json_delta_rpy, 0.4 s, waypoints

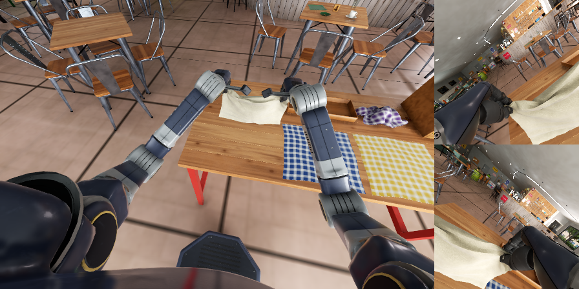R 674 -135 242, 41 0 -91, 91 0 41, 0, tips 16 41 125, 22 52 126, 4 49 126, -13 46 122, -28 49 110. L 674 99 242, 41 0 -91, -91 1 -41, 0, tips 18 -49 124, 26 -59 128, 6 -43 122, -12 -47 122, -27 -49 110. Base. Head 12 54. Camera 104 17 661, 57 12 -81, 20 -98 0

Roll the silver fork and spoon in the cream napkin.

{"right": {"position": {"x": 0.0, "y": -1.5, "z": -0.2}, "rotation": {"roll": 0.1, "pitch": 0.0, "yaw": 0.0}, "thumb": {"thumb_x": 4.1, "thumb_y": 36.6, "thumb_z": -19.3}, "index": {"index_x": -3.8, "index_y": -21.8, "index_z": -10.2}, "middle": {"middle_x": 0.6, "middle_y": -10.1, "middle_z": -5.5}, "ring": {"ring_x": 0.0, "ring_y": 0.6, "ring_z": 0.0}, "little": {"little_x": 0.1, "little_y": 0.0, "little_z": 0.0}}, "left": {"position": {"x": 0.0, "y": -1.2, "z": 0.2}, "rotation": {"roll": 0.1, "pitch": 0.0, "yaw": 0.0}, "thumb": {"thumb_x": 1.0, "thumb_y": -29.7, "thumb_z": -16.9}, "index": {"index_x": -7.8, "index_y": 28.6, "index_z": -12.0}, "middle": {"middle_x": -0.8, "middle_y": 3.4, "middle_z": -2.3}, "ring": {"ring_x": 0.0, "ring_y": 0.1, "ring_z": 0.0}, "little": {"little_x": 0.0, "little_y": 0.1, "little_z": 0.0}}, "base": {"forward": 0.2, "left": -0.3, "turn_left": 0.0}, "head": {"pan": -0.1, "tilt": 0.0}}
